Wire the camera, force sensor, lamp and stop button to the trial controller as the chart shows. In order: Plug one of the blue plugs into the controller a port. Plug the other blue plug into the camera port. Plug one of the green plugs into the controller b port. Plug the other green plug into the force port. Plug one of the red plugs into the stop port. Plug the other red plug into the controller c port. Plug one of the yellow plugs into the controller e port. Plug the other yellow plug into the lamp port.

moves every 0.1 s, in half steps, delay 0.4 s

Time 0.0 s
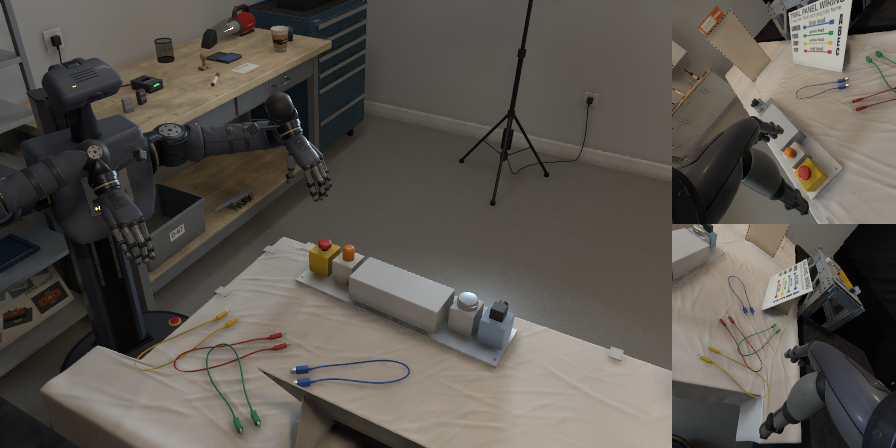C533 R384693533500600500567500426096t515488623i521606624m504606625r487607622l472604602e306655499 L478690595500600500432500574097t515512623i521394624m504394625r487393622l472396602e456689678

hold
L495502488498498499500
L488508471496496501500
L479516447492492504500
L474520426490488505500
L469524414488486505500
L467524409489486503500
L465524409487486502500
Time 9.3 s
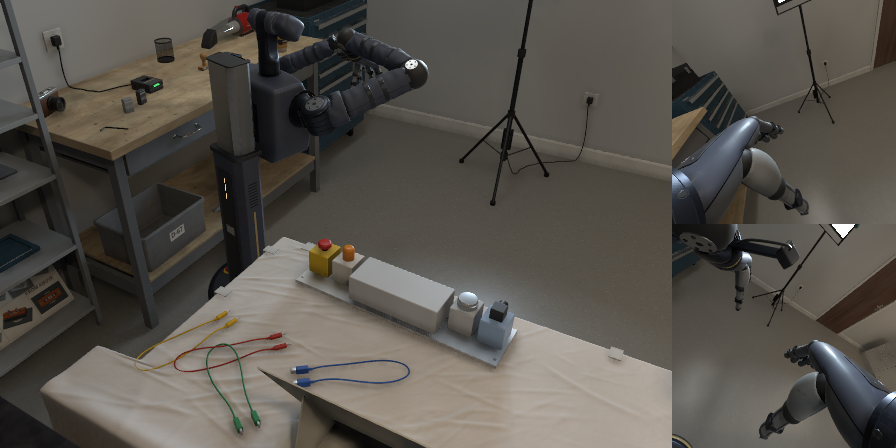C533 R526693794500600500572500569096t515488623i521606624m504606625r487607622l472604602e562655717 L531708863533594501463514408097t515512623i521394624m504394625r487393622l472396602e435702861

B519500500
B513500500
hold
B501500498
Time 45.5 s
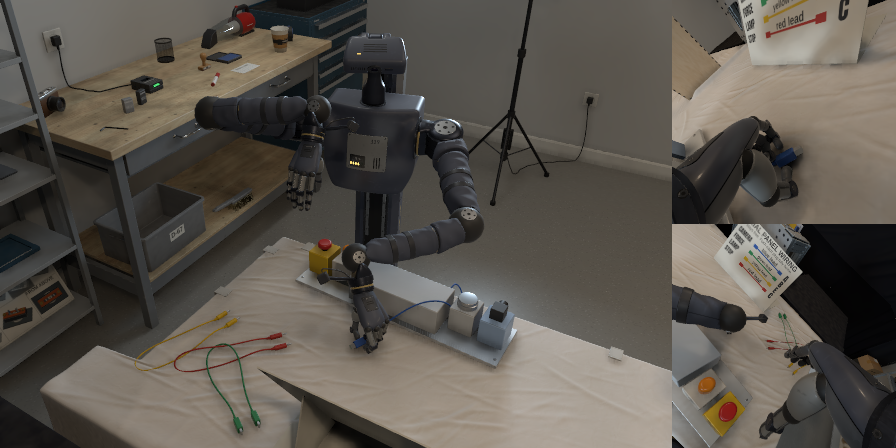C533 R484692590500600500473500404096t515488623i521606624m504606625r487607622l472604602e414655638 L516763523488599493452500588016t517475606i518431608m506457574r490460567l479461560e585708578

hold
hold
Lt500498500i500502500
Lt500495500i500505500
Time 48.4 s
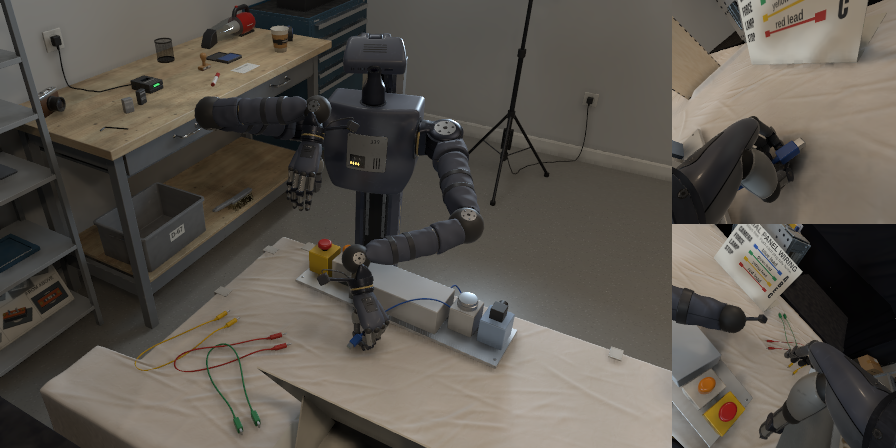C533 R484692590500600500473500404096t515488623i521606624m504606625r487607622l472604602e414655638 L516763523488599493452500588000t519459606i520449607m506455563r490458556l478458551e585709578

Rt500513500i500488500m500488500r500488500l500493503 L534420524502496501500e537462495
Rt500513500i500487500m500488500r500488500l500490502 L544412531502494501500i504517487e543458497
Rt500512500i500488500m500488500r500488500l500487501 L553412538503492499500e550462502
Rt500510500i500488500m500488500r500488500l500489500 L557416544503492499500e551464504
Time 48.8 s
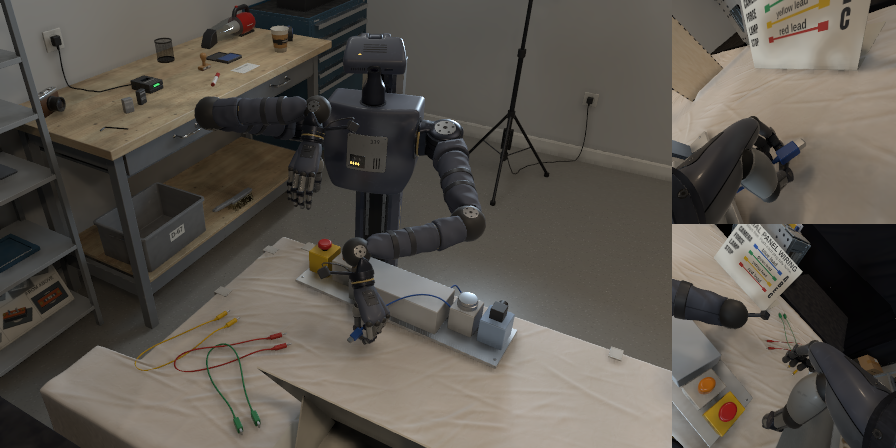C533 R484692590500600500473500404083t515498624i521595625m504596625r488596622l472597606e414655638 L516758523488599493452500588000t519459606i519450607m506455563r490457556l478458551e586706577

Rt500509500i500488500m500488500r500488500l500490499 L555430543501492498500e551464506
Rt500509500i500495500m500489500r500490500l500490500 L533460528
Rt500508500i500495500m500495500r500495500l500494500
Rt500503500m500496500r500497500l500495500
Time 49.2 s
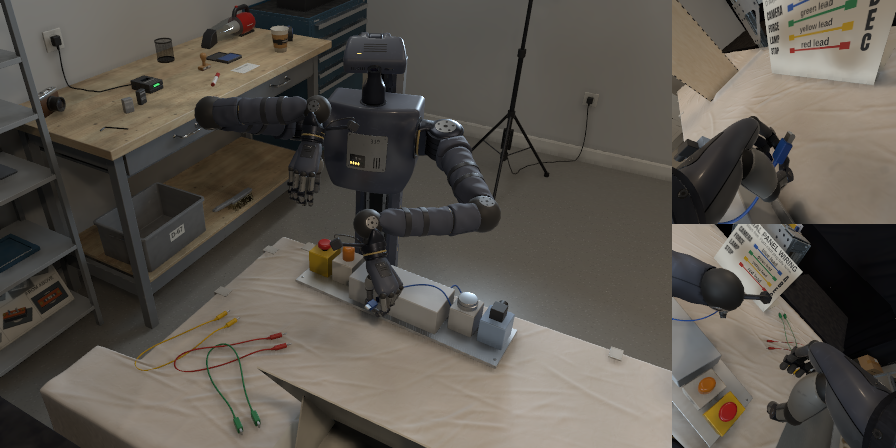C533 R484692590500600500473500404049t515515624i521577625m504580625r488580622l473584610e414655638 L525738529488599493448500585000t519459606i519450607m506455563r490457556l478458551e595698577

Ri500499500m500499500l500497500 L500502500t502483488i504515489m500499499r500499499l500500499
Rt500506498i500496499m500497499 Lt501487491i503511492m500499497r500499498l500499498
Rt500502500i500499500m500499500 Lt500492494i502507495
Rt500506498i500496499m500498499 Lt499498497i501502498r500499498l500499498
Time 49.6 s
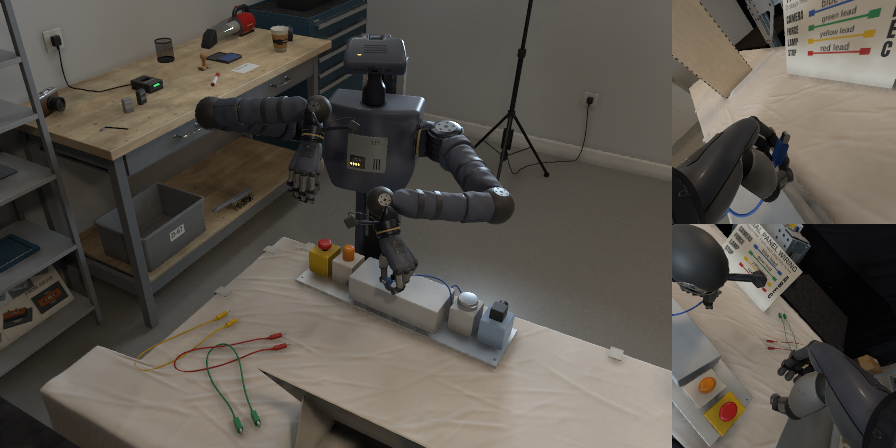C533 R484692590500600500473500404027t515526624i521568625m504567625r488567622l472571609e414656638 L533729535489599492445500584000t519459606i519450607m506455563r490457556l478458551e602694578

Rt500498501i500501501m500501501 Lt499501499i500499500m500500501r499499500l500500501
Ri500501500m500501500 Lm500501504r500501503l501501503
Li500499500m500502505r500502504l501502504
Ri500501500 Lm500501505r500502504l501502504
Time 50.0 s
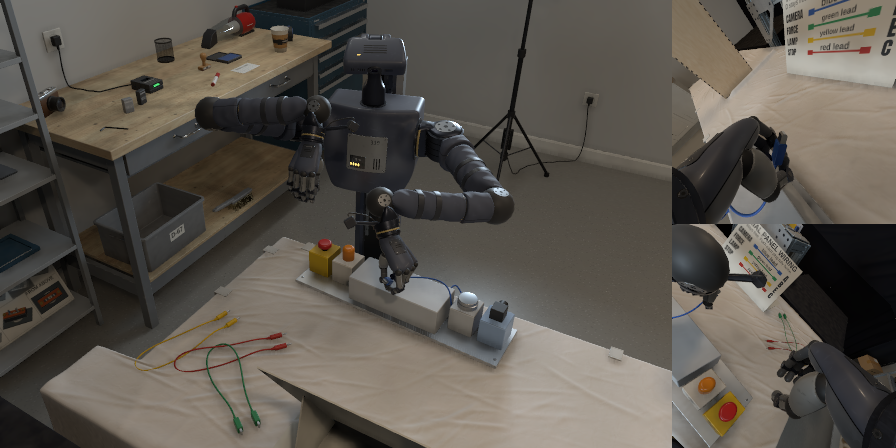C533 R484692590500600500473500404019t515530624i521564625m504565625r488566622l472568609e414656638 L533729535489599493445500584000t519459606i519450607m506454560r490457554l478457549e602694578

Lm500501504r500501503
Lt500496498i501504498m500500504r500501503l501501502
Lt501488492i502511493m500500502
Lt503481487i504516488m501500500r500500499l500500499
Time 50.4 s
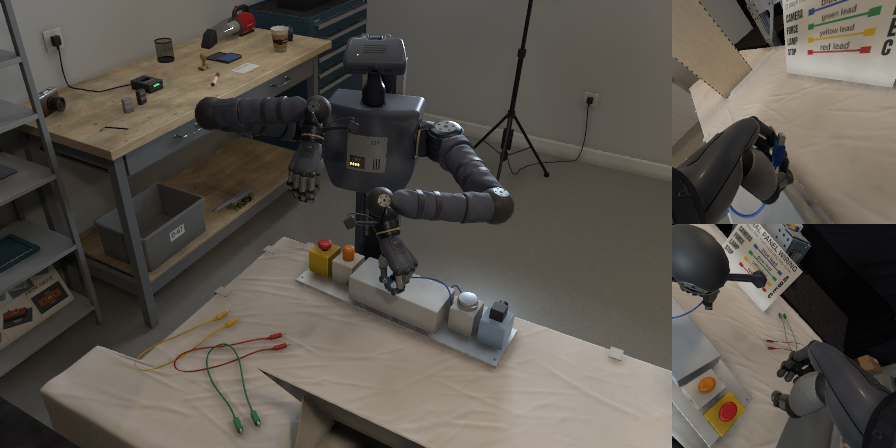C533 R484692590500600500473500404022t515529624i521565625m504565625r488566622l472568609e414656638 L533729535489599493445500584000t518461606i519448607m506455563r490457556l478458551e602694578

Li503515488m500500498r500499498
Lm500500498r500499497l500499498
L498500499t503482488i504516489l500499498
L490514492500502500500t503481488m500499499r500499498
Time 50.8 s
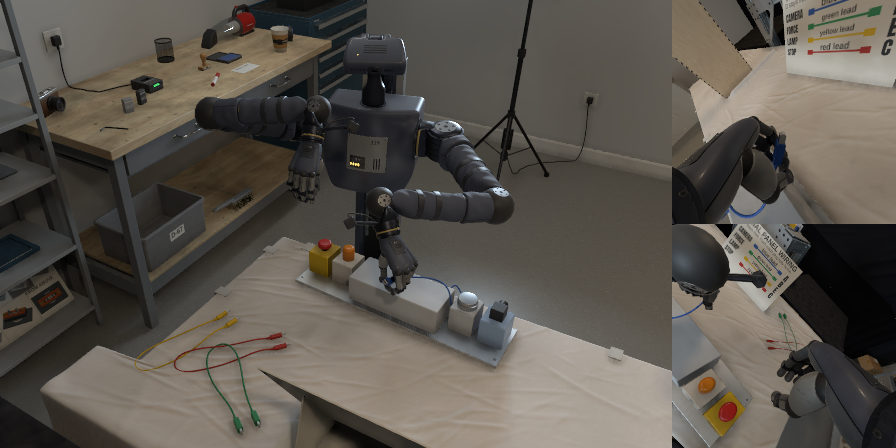C533 R484692590500600500473500404022t515528624i521565625m504566625r488566622l472568609e414656638 L533729535489599493445500584000t518460606i520450606m506456566r490459560l479460554e602694578

L480532483500506500500
L467554472500510500500i504516488m500500499
L457566465499512502500t503481487i504517487
L451574463499514502500
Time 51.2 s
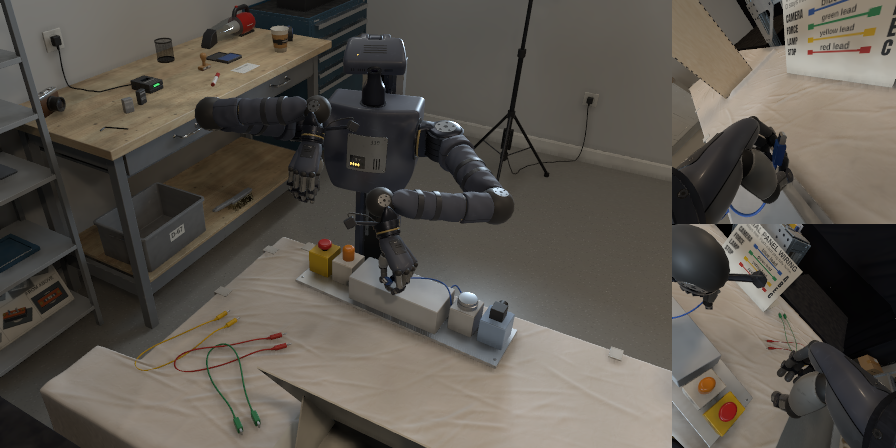C533 R484692590500600500473500404022t515528624i521565625m504566625r488566622l472568609e414656638 L532729535489599493445500584000t518460605i520450606m506456564r490458558l478459552e602694578

L453572464497514501500t503483487i504515488m500500499r499499498l500499499e461528498
L460568468497512501500t502487491i503511492m500499497l500499498e465524499
L469560473497510501500t503483487i504515488m500499498e470524501
L478552482t503482487i504516488m500499500e479520501
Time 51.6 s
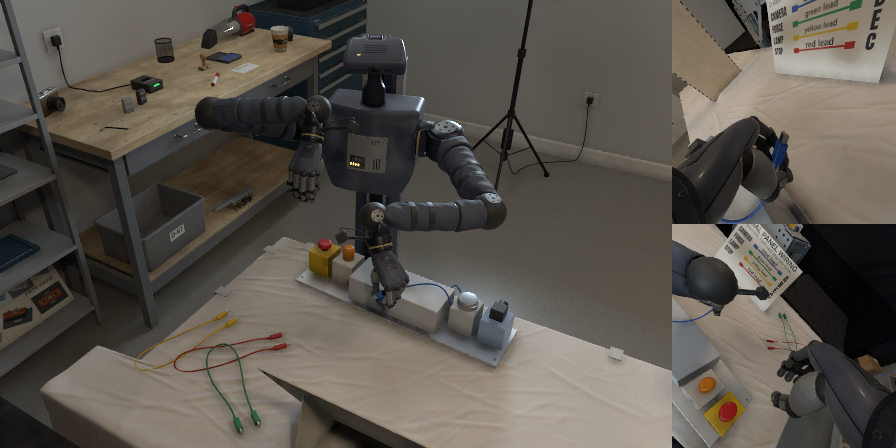C533 R484692590500600500473500404022t515528624i521565625m504566625r488566622l472568609e414656638 L526739530488599494450500587000t518459606i519450607m506455563r490457556l478459551e597698577

L488542492t503481487m500500501l501500501e487516502
L497534497500502500500m500501502r500500501e494518504
L500528500i504517487e499514504
L500520500
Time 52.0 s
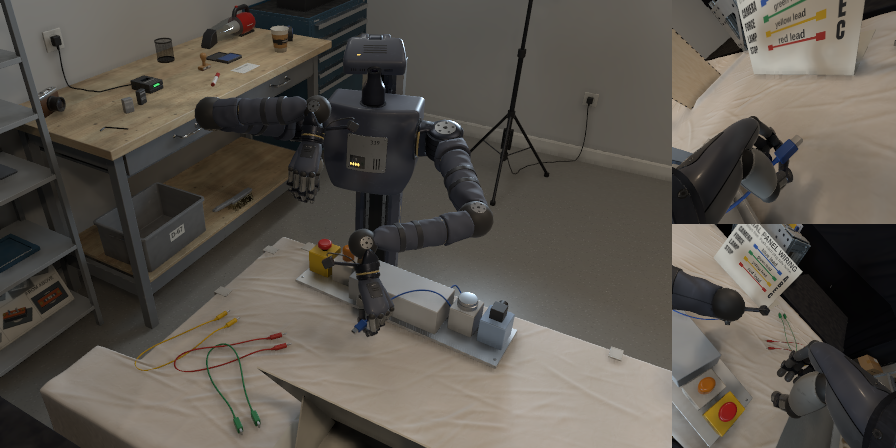C533 R484692590500600500473500404022t515528624i521565625m504566625r488566622l472568609e414656638 L517754523488599494458500591000t518459606i519450607m506454561r490457555l478458550e589704577

L499512502
L500504500
hold
hold
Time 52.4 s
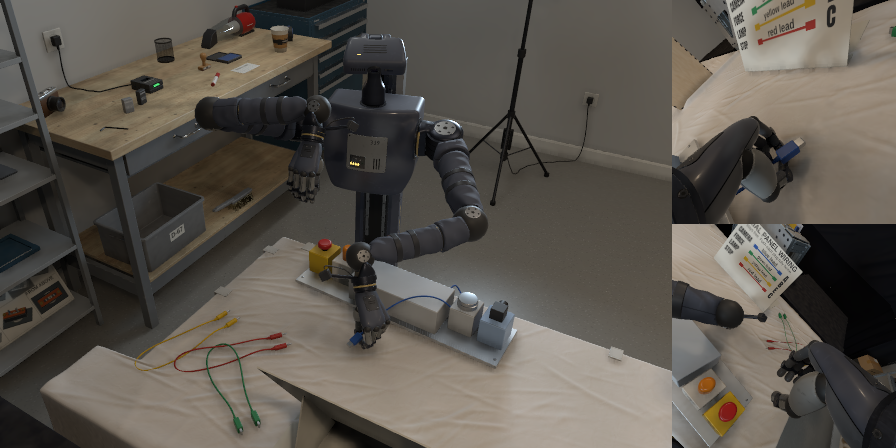C533 R484692590500600500473500404022t515528624i521565625m504566625r488566622l472568609e414656638 L516762522488599495460500592000t518459606i519450607m506455562r490457556l478458551e587707578

hold
Lt502483489i503515489m500500501l500501501
Lt500497496i501501496m500502503r500500503l501502503
Lt499515500i498483500m500501506r501504506l501502506
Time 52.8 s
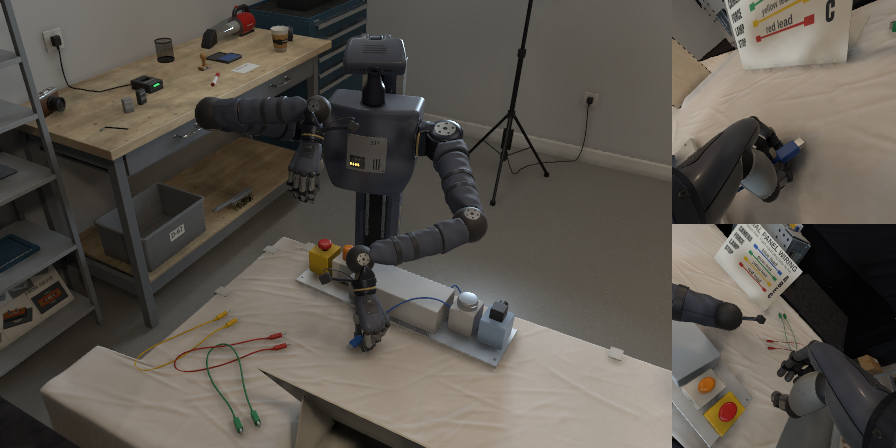C533 R484692590500600500473500404022t515528624i521565625m504566625r488566622l472568609e414656638 L516763522487599494460500592000t518459606i519450607m506455562r490457556l478458551e587708578

Lt498522501i497478501m500501509r500503508
Lt498522502i496477502m500500509r500502506l500501503
Lr500500504l500500502
Ll500500502
Lr500500502l500500502
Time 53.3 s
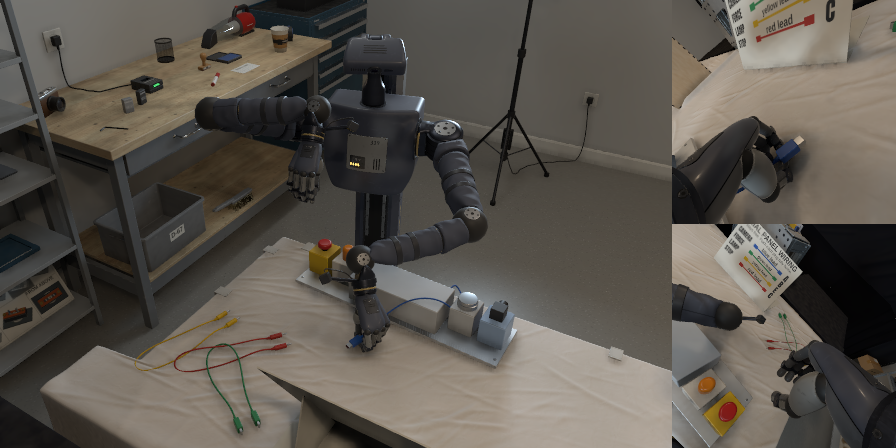C533 R484692590500600500473500404022t515528624i521565625m504566625r488566622l472568609e414656638 L516763522487599494460500592000t518460605i520447606m506457565r490458559l479460553e587708578

hold
hold
Ll501501501
L499498502502498501500t501495500i501505500
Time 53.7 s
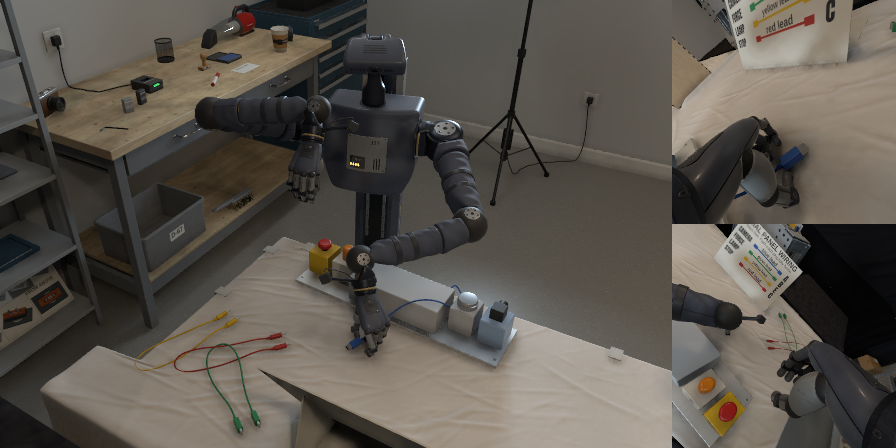C533 R484692590500600500473500404022t515528624i521565625m504566625r488566622l472568609e414656638 L516763522487599494460500592027t516482607i516424608m506457574r490460565l478460558e587708578

L495498503505494504500
L492498504507490504500i501505500
L490498505511486506500i500504500
L491498503513484506500
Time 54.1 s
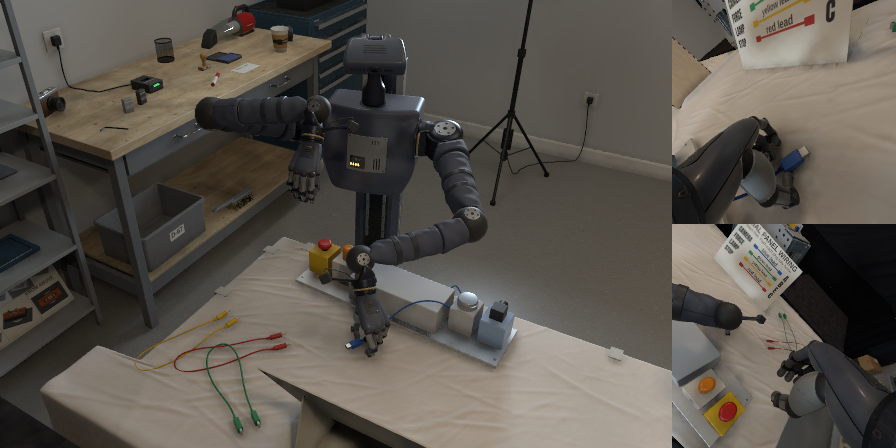C533 R484692590500600500473500404022t515528624i521565625m504566625r488566622l472568609e414656638 L516763522487599494460500592027t516482607i516424608m506457574r490460566l479461559e587708578

L491500503511486506500t500499500
L493502502507490504500t500499499i501504499r500500499
Lt500499500i500501500
Lt500498499i500502499
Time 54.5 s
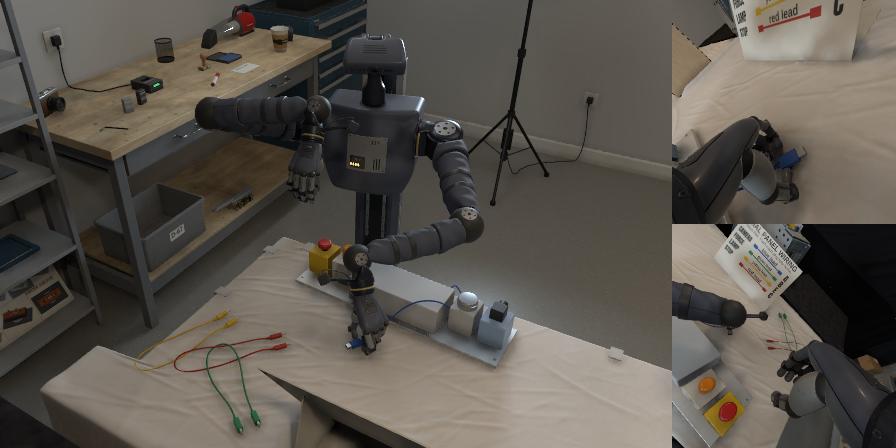C533 R484692590500600500473500404022t515528624i521565625m504566625r488566622l472568609e414656638 L514763523484599500452492588019t517477607i517430608m506457574r490460566l479461560e585708578

Lt500499500i499498500
hold
Lt501496501i501504501
Lt501495500i501504500
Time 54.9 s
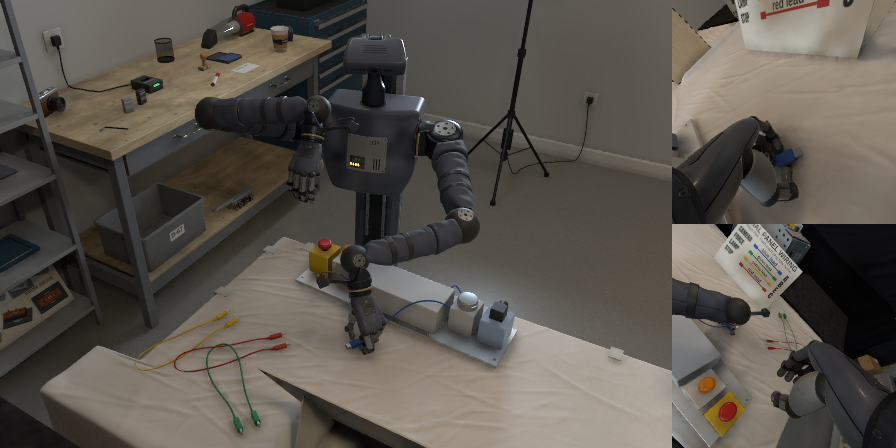C533 R484692590500600500473500404022t515528624i521565625m504566625r488566622l472568609e414656638 L513763523481598503448488584016t517475606i517433607m506457574r490460566l479461560e582709578

Li501505500
Lt500497500i500505500
hold
Lt500498500i500505500
Lt500500499i500502499
Lt501492495i502509494m500500498r500499498l500499498
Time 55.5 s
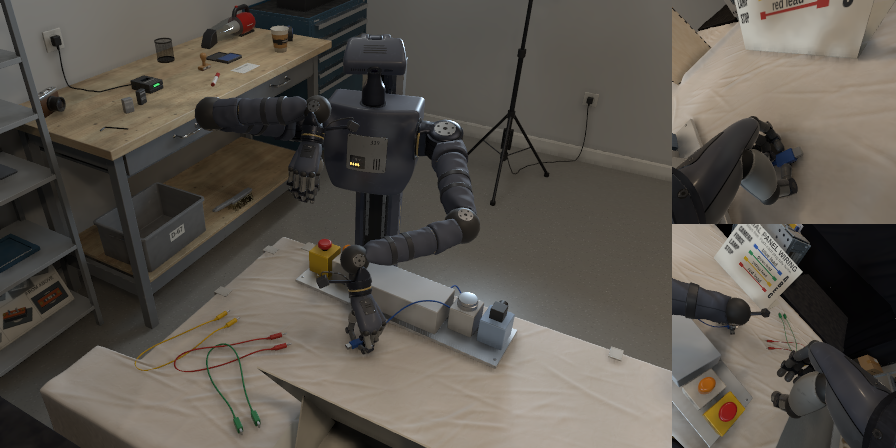C533 R484692590500600500473500404022t515528624i521565625m504566625r488566622l472568609e414656638 L513763523481598503448488584010t518471606i518436607m507457574r490460566l479461560e582709578

Lt502484491i504515490m500500497r500500497l500500497
Lt502482491i504517489m500500497
Lt501482491i504519489m500500497r500500497l501500498
Lt501481491m500500497r500500497l501499498
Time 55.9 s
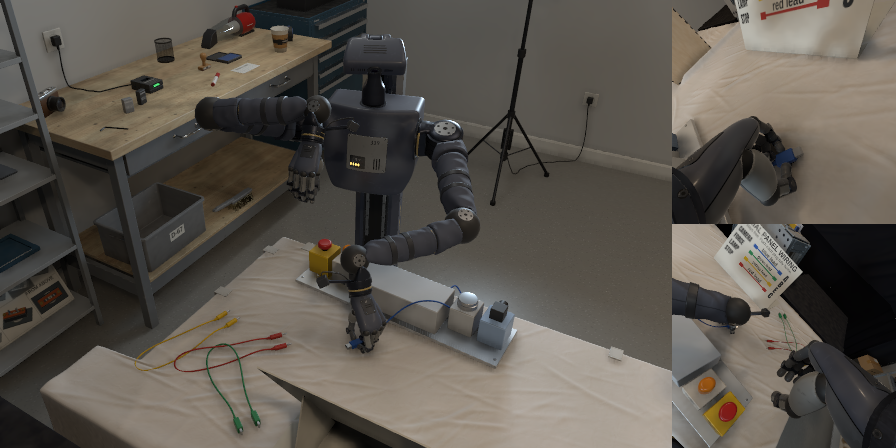C533 R484692590500600500473500404022t515528624i521565625m504566625r488566622l472568609e414656638 L513763523481598503448488584007t517470607i518439608m507457574r490460566l479461560e582709578

Lt501481490m500500497l501499498
Lm500500497r500500497l500500498
Li504519487m500500497l500500498
L500492500
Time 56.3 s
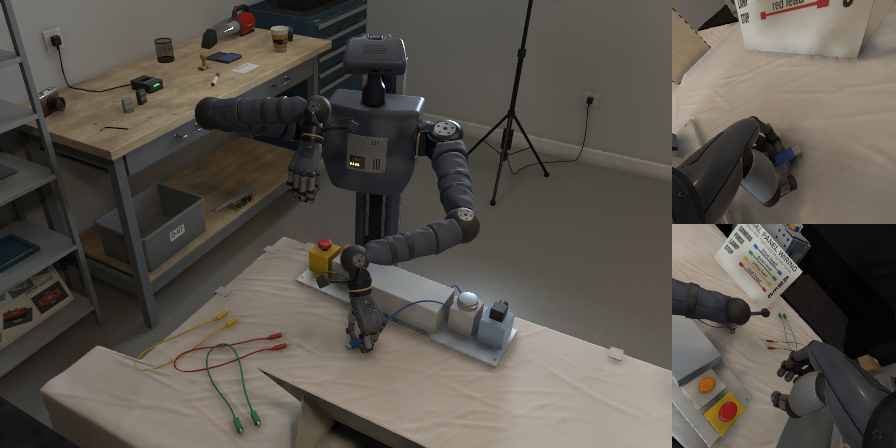C533 R484692590500600500473500404022t515528624i521565625m504566625r488566622l472568609e414656638 L513763523481598503448488584006t518468606i518439608m507457571r490460563l479461557e582709578

L500470500m500500497r500499498l500499498
L507446504
L519432513500496500500
L533422521500494500500m500499498r499499498l500499499e535464495
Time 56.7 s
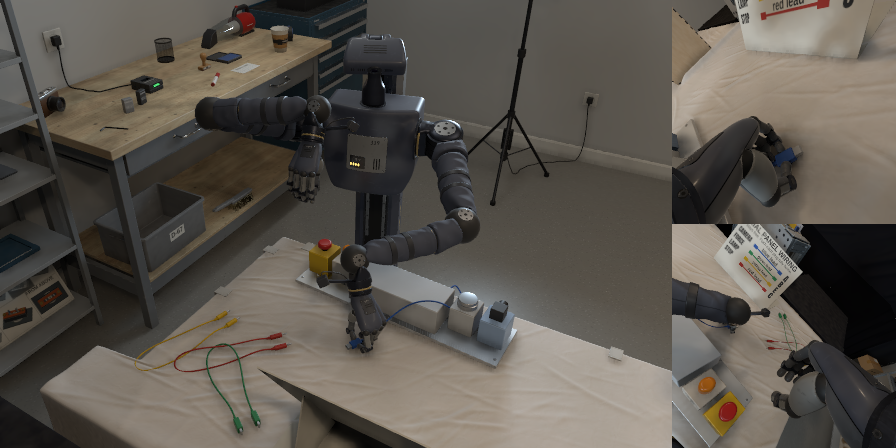C533 R484692590500600500473500404022t515528624i521565625m504566625r488566622l472568609e414656638 L513763523481598503448488584005t518468606i518440608m507457567r490460559l479460554e582709578

L546414528501492498500e546458496
L556414535501490498500e551464500
L560416541501490498500m500499500r500498499e556464503
L565422546501490498500e565444507
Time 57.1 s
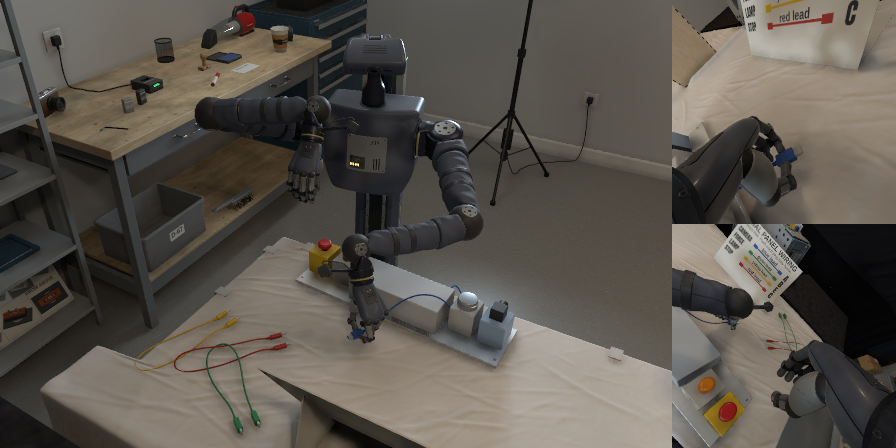C533 R484692590500600500473500404022t515528624i521565625m504566625r488566622l472568609e414656638 L514755524481598503447488584005t518468606i518440608m507457564r490459558l479459552e585705577

Re500504500 L569432554501488498500e570430512
R508502496 L572446563503488499500
R523512487503496499500 L572462570503488499500e575428527
R542524474504492499500 L571478572503490499500e571414534
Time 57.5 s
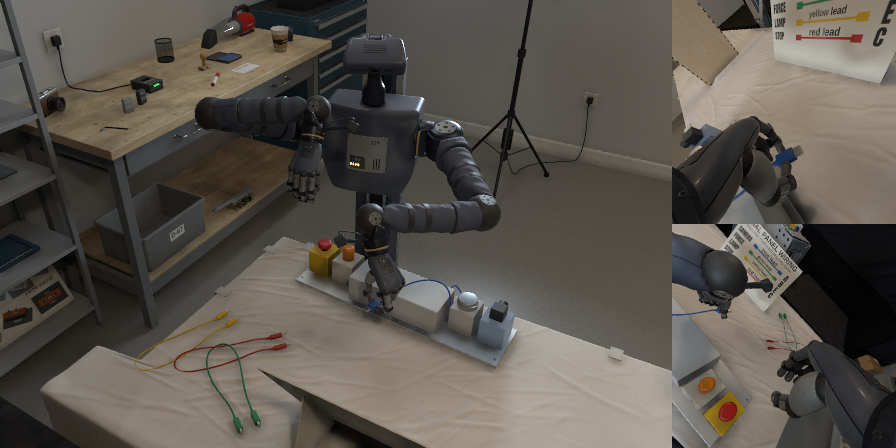C533 R484692590500600500473500404022t515528624i521565625m504566625r488566622l472568609e414656638 L525735531482598501441489580006t518468606i518440608m507456563r490458556l478458551e595697577

R559534462507490498500 L571490574503490499500e571426540
R571540456509488499500 L575504573503490499500e569450546
R577538450509488499500 L584510565503488499500e576474550
R579544450509488499500 L593518556503488499500e581502556
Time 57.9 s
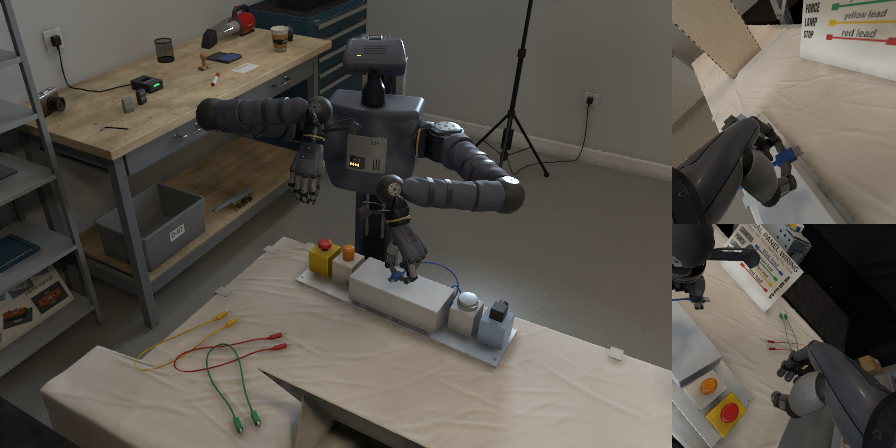C533 R486693589500600501474501404022t515528624i521565625m504566625r488566622l472568609e415656636 L540724544482598499435489575006t518468606i518440608m507455563r490457556l478458551e610684580

R579544452509488499500 L600526541503488499500
R579542452509486497500 L601532525502488501500
R577542451508486496500 L603538515503488499500
R574542453507488498500e571522464 L602540504501490498500
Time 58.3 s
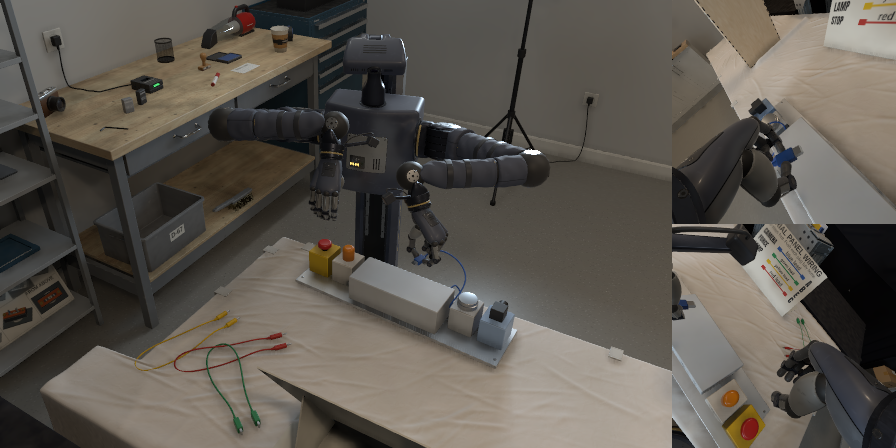C533 R500701580501600507482507402022t515528624i521565625m504566625r488566622l472568609e427659624 L556723559483599498429490570006t518468606i518440608m507455563r490457556l478458551e626672590

R571540456506490500500 L602542496501490498500
R568536459506490500500 L602544491501490498500
R564534460507490498500 L600544489501488498500
R559532462507490498500 L600544489500488500500
